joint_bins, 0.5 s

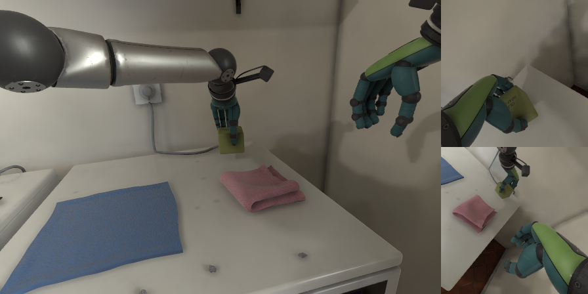R joints 77 19 -67 52 87 -63 -31, 723 -84 157, 0 1 -100, 56 83 1, 42, tips 15 18 124, 21 76 125, 4 75 125, -13 76 122, -27 78 109. L joints 73 16 -70 36 35 -60 61, 807 256 75, 7 0 -100, -85 -52 -6, 65, tips 16 -7 125, 21 -87 125, 4 -87 125, -13 -86 121, -28 -85 109. Camera 254 -90 269, 77 55 -33, 56 -82 -6

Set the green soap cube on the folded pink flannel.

128 128 128 128 128 128 128 112 128 128 128 128 128 128 128 128 128 128 128 128 128 128 128 130 137 116 205 116 52 201 133 128 128 128 128 128 128 128 128 128 128 128 128 128 128 127
